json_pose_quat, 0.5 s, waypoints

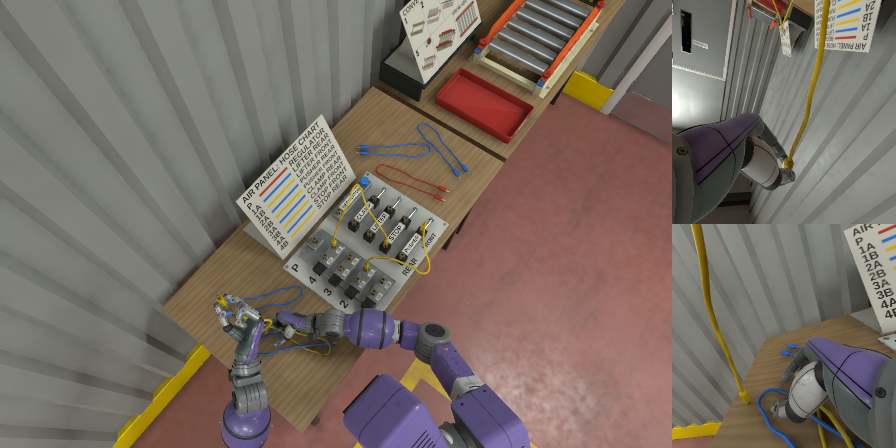R 575 178 878, -13 81 -58, 98 20 5, 18, tips 14 24 124, 15 70 125, 6 44 74, -10 40 66. L 574 222 1334, 76 29 59, -35 94 0, 3, tips 15 -35 125, 16 -59 126, 7 -46 62, -10 -43 56. Base. Camera 184 113 2370, 39 -18 -90, -46 -89 -2
{"right": {"position": [0.575, 0.178, 0.878], "rotation": [0.340, -0.553, -0.695, -0.309], "gripper": 0.018, "thumb": [0.014, 0.024, 0.124], "index": [0.015, 0.070, 0.125], "middle": [0.006, 0.044, 0.074], "ring": [-0.010, 0.040, 0.066]}, "left": {"position": [0.574, 0.222, 1.334], "rotation": [0.876, -0.082, 0.447, 0.160], "gripper": 0.003, "thumb": [0.015, -0.035, 0.125], "index": [0.016, -0.059, 0.126], "middle": [0.007, -0.046, 0.062], "ring": [-0.010, -0.043, 0.056]}, "base": [0.000, 0.000, 0.000]}

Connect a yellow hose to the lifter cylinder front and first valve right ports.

{"right": {"position": [0.564, 0.251, 0.855], "rotation": [0.351, -0.559, -0.670, -0.340], "gripper": 0.017, "thumb": [0.015, 0.024, 0.124], "middle": [0.006, 0.043, 0.075]}, "left": {"rotation": [0.876, -0.081, 0.447, 0.160], "gripper": 0.000, "thumb": [0.017, -0.052, 0.119], "index": [0.019, -0.041, 0.119]}}
